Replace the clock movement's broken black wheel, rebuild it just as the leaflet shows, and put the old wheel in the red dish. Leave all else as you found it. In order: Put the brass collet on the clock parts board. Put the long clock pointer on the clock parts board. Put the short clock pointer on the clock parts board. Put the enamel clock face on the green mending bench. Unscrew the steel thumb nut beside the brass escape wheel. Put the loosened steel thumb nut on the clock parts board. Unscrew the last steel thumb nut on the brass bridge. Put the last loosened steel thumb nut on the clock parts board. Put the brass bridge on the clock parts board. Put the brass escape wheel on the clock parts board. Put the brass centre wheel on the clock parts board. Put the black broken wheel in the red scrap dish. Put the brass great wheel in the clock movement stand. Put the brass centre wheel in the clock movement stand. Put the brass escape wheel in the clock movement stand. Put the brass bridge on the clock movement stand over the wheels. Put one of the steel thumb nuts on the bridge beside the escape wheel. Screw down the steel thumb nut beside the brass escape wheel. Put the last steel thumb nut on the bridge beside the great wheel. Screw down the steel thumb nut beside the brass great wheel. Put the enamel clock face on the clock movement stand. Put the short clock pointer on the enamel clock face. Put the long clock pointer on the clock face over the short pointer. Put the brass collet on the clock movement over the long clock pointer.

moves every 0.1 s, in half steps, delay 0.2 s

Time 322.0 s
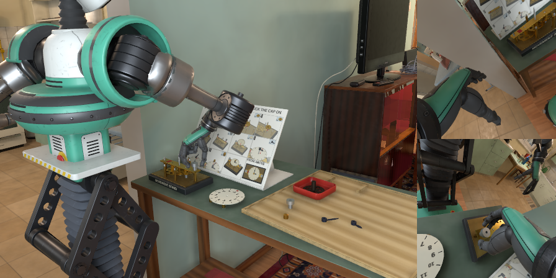C517 R483616567502600501400502491032t515523624i523570625m506570625r490540566l478539560e513554489 L388612595500600500432500427096t515512623i521394624m504394625r487393622l472396602e322557510

R499496502498394499500t499504500i500495500m500496500e432458583
R499496502498416499500t500504500i500495500m500501500
R501496503498442499500t500504500i500495500
R502498501498470499500t500504500i500499500
R502498501500490500500t500500499i500498499m500499500
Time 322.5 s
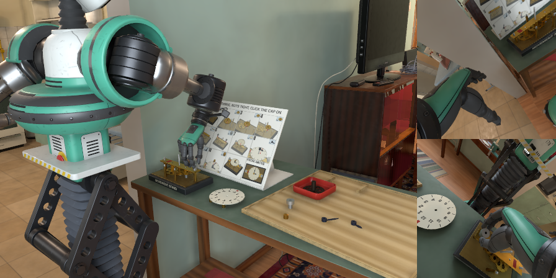C517 R482616567501600501444502417021t515529624i524563626m506566625r490540566l478539560e497545510 L387612595500600500432500427096t515512623i521394624m504394625r487393622l472396602e322557510

R500500500500498500500t500505498i500496498m500496499r500500499l501500499
Rt501508497i499494498m500495498r500500497l501500497
R500500500500504500500t501508498
R500498500500520500500t501509498i499495499m500495499r500500497l501500497
R500498500500542500500t501510498m500495499r500500497
